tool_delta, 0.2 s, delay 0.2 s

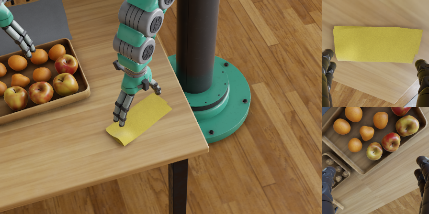R -440 1026 1031, 0 100 0, 96 0 -28, 126, tips 0 -75 146, 12 74 147, -12 74 147. L -84 1183 944, 0 100 0, 72 0 70, 126, tips 0 75 145, 12 -74 147, -12 -74 147. Camera 1259, -1 78 62, 100 2 0

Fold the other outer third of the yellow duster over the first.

R500500500 L489497517500500500500i500500500
